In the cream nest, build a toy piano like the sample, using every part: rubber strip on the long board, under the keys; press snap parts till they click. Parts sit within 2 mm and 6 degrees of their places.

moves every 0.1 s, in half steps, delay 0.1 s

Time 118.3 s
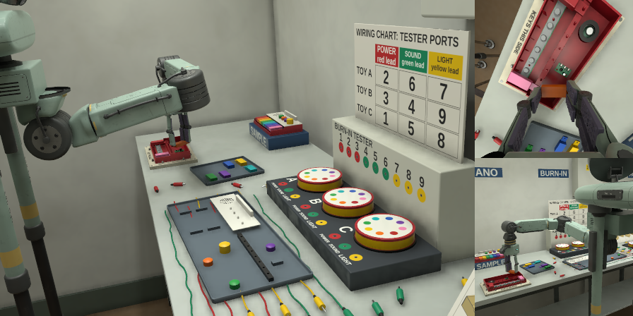C518 R431611664500600500580500560044e461554579

R410498591500560500500
R428500572501548498500
R451502552503534499500
R479506524503518499500
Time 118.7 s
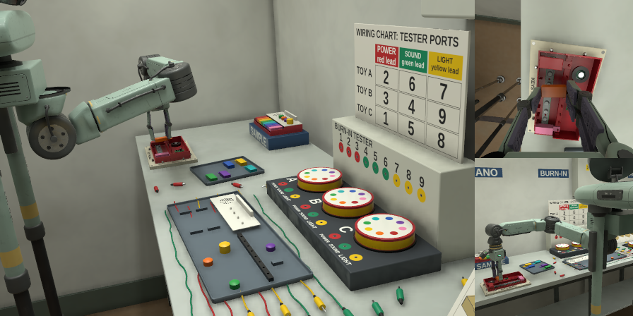C518 R417611678500600499595500531044e451552596

R493510510
hold
hold
hold
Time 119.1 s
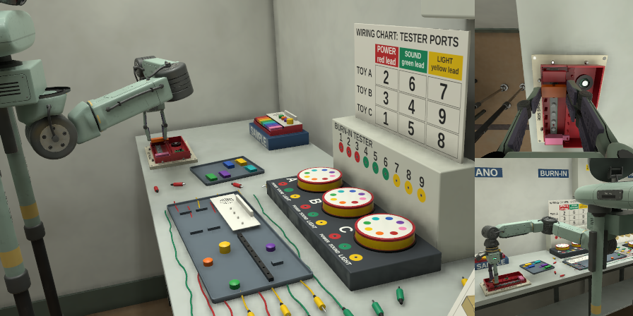C518 R415612680500600500596500526044e450553597

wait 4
R500504500
R500508500
R500512500
R500514500
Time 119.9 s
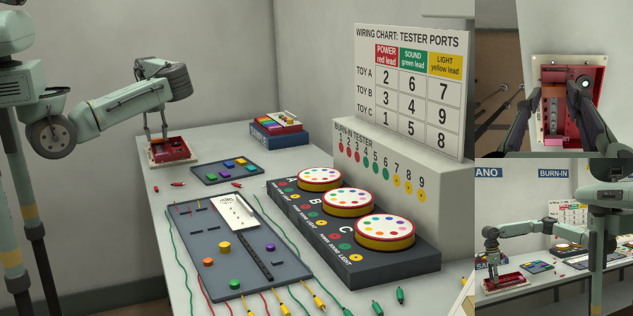C518 R415613680500600500596500526044e450553597

R500516500
R500514500
R500508500
R500508500
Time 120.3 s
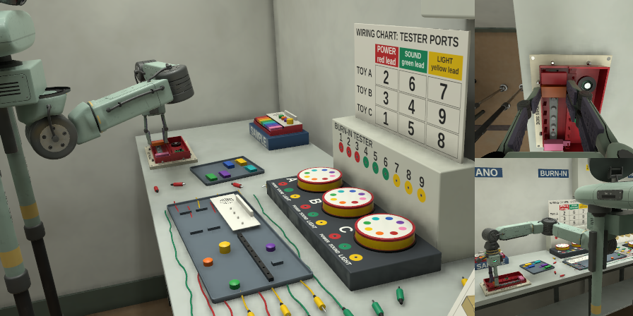C518 R415615680500600500596499526044e450554597

hold
hold
hold
R500508500
hold
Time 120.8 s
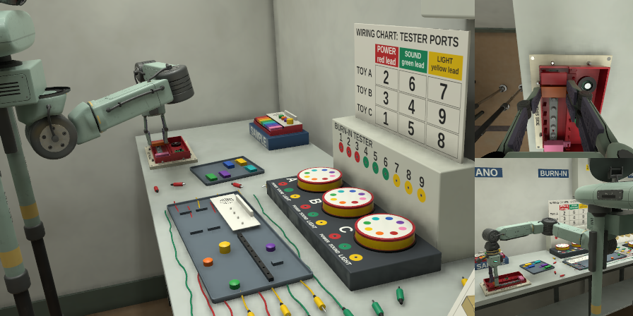C518 R415616680501600501596499526044e451555597

R500508500
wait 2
R500504500499500502514
R500500500499500502505
hold
R502500501
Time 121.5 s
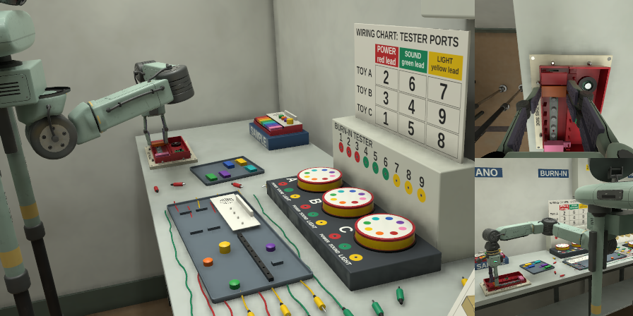C518 R415616680500600501596499526049e451555597

hold
hold
R500488500
R501480498500500500505
